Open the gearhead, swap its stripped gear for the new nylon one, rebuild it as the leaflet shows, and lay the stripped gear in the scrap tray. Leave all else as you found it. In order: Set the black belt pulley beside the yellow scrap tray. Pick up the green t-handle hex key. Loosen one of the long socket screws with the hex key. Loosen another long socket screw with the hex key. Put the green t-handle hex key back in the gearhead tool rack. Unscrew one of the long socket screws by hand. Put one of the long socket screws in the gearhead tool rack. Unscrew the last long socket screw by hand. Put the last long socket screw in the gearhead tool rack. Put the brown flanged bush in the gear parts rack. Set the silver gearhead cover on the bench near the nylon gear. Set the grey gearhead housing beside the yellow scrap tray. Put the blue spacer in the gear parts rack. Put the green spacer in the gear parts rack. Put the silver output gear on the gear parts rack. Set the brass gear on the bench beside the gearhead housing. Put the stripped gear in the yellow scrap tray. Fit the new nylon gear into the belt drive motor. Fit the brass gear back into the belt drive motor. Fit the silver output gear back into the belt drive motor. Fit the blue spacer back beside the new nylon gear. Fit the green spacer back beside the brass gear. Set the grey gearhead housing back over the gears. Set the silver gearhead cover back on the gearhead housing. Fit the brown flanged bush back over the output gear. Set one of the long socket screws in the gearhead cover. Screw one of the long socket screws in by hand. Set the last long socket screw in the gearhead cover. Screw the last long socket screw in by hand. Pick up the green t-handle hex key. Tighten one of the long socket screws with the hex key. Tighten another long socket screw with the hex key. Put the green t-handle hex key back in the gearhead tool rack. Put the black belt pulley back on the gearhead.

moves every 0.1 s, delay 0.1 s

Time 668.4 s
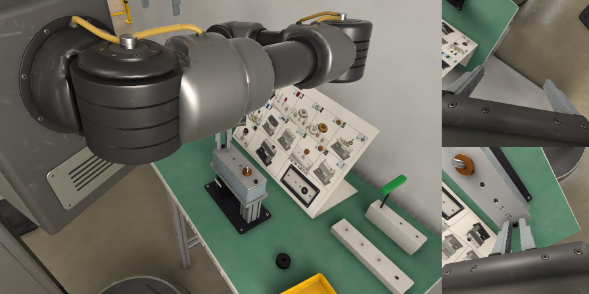C543 R503644402501600500402501481016e551559371 L458579481500600500417500556110e399505466

R500500500500466500500
R500500500500466500500
R500500500500467500500
R500500500500467500500
R500500500500467500500
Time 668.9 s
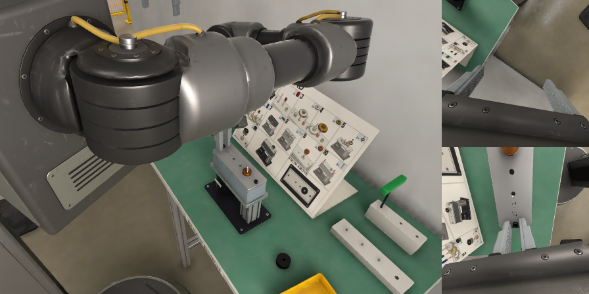C543 R503644402500600500429500430016e551559372 L458579481500600500417500556110e399505466

R500500500500466500500
R500499500500466500500
R500499500500467500500
R500500500500467500500
R500500500500467500500
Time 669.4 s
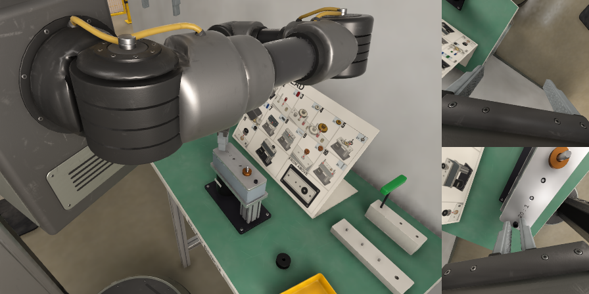C543 R503644402500600500479500402016e551557372 L458579481500600500417500556110e399505466

R500500500500467500500
R500500499500466500500
R500500499500466499500
R500500500500467500500
R499500500500466500500
